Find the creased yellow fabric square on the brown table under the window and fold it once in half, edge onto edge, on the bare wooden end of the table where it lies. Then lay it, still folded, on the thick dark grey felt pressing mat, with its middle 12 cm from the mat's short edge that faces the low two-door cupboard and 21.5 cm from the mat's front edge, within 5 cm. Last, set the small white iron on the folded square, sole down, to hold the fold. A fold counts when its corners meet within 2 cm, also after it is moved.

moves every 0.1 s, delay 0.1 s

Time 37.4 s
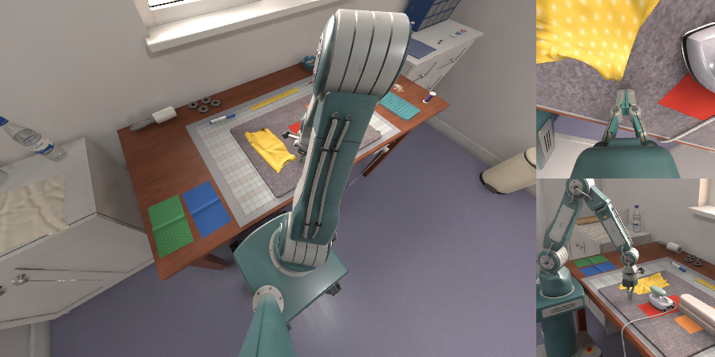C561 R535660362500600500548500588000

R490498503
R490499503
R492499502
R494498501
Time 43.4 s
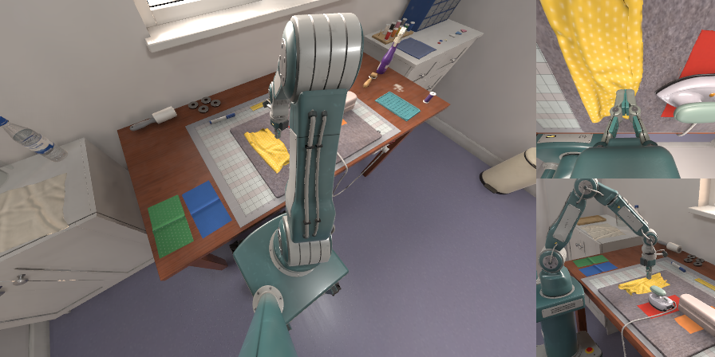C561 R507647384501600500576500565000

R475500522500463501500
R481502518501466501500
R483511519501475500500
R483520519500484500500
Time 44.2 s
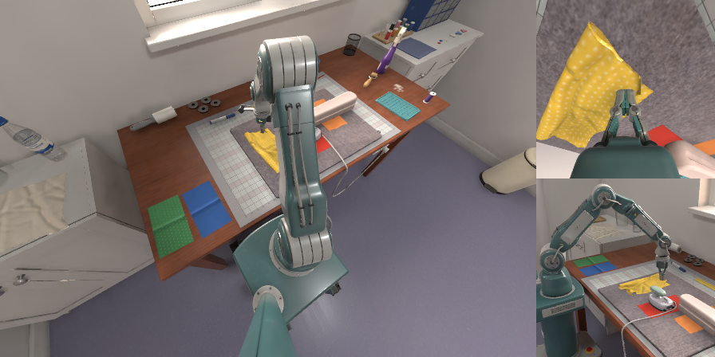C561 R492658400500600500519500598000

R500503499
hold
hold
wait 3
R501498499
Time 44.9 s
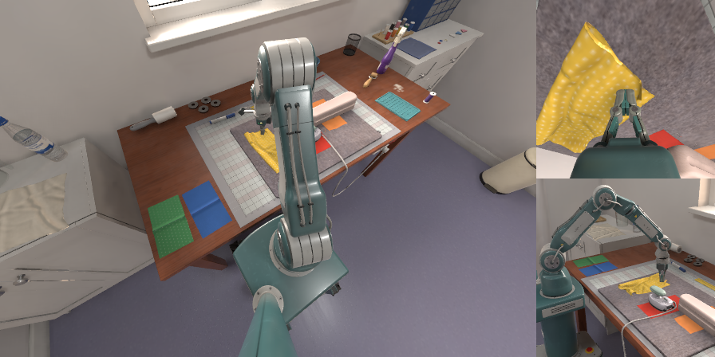C561 R492660400500600500519500598000

hold
R501499499
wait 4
R500499499
R500500499
hold
hold
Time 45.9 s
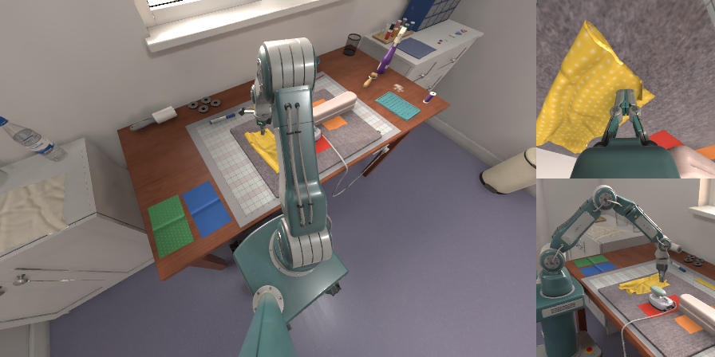C561 R492660400500600500519500598000

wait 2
R501500500
hold
R500500499
R500499499
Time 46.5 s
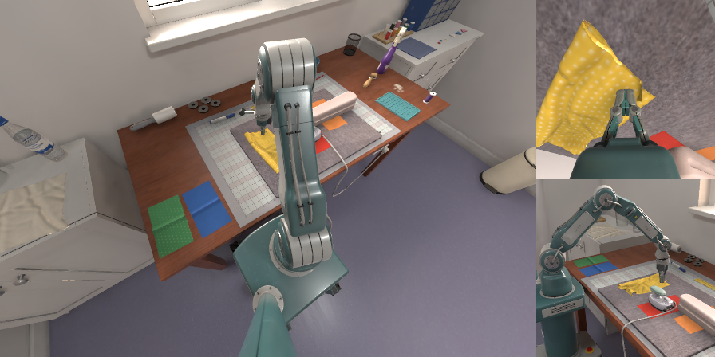C561 R492661400500600500519500598000

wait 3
R500499499
R500500499
hold
hold
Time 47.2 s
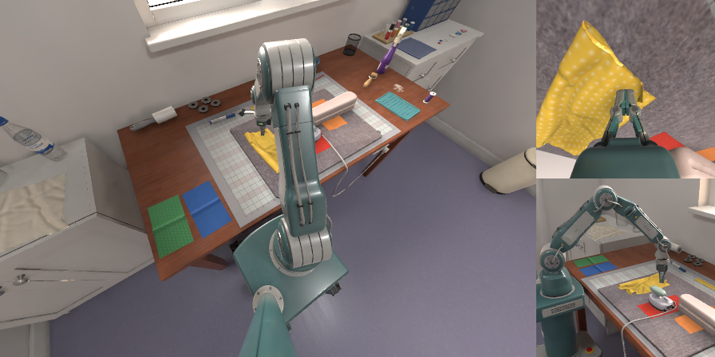C561 R492661400500600500519500598000

R501499499
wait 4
R500500500
hold
hold
hold
R503500500
R506499502
R509499504
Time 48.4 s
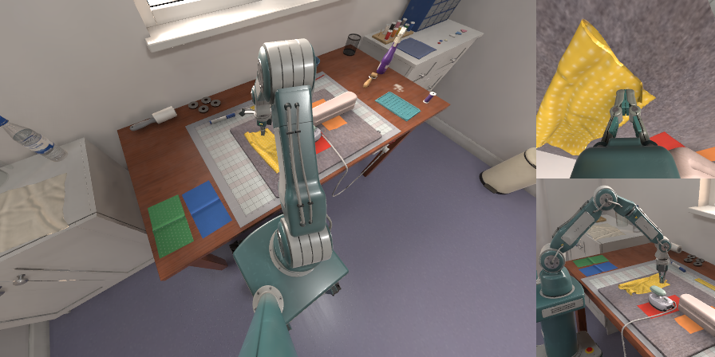C561 R492661400500600500519500598000

R510500505
R508500503
R504500501
hold
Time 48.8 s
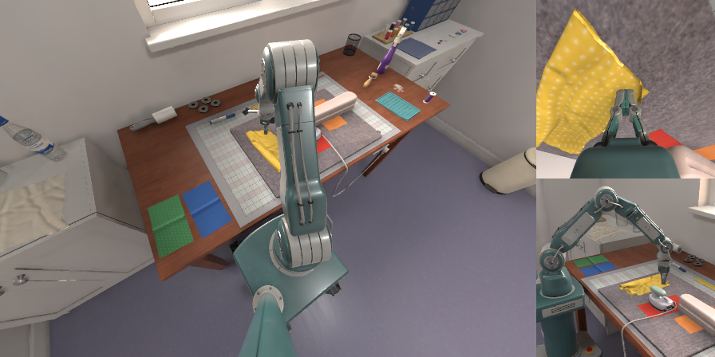C561 R496661402500600500519500598000

hold
R501497499
R501496500
R500496504
R500498509
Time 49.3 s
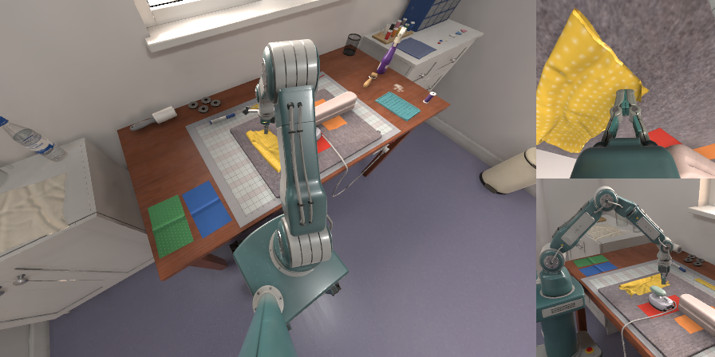C561 R496661402500600500519500598000

R500499511
R501500510
R501501507
R501502503
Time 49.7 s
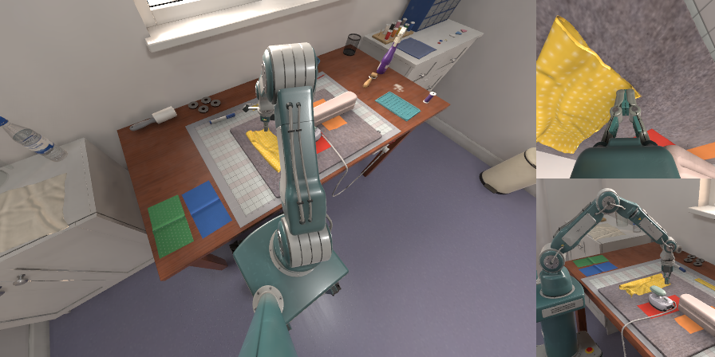C561 R496661407500600500519500598000

hold
R501501499
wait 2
R501491500
R504481499
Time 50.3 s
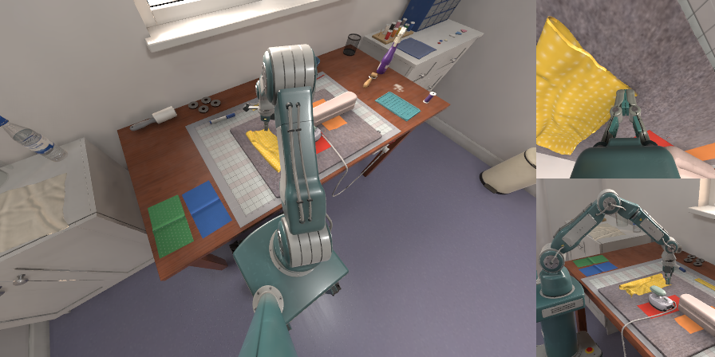C561 R496661408500600500519500598000

R512474496500495500500
R521474492500490500500
R522479492500489500500
R519484493500491499500
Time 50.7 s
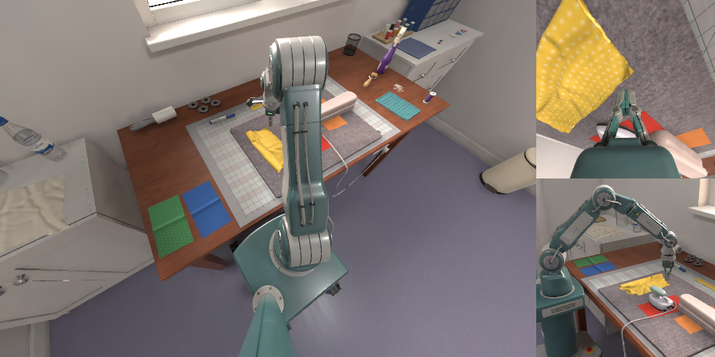C561 R502651406500600500509500600000

R511491495
R504496498500499500500
hold
hold
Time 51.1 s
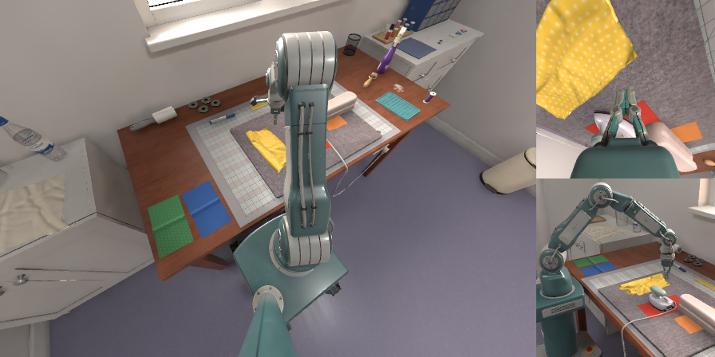C561 R506648405500600500503500600000

hold
hold
R499498500
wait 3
R511488496500493500540
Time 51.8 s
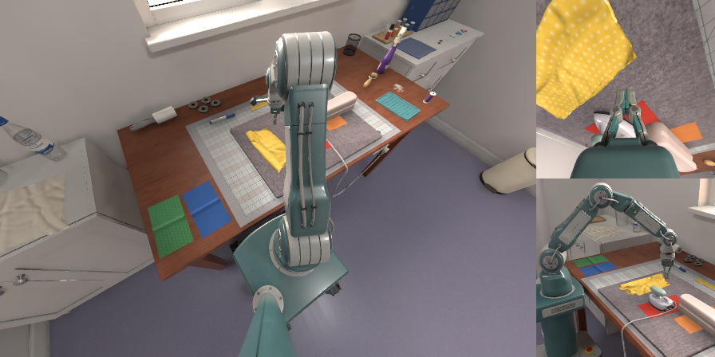C561 R506648405500600500503500600000

R522478493500485500540
R532471490500481500540
R538471488499479500540
R544479486499477500536
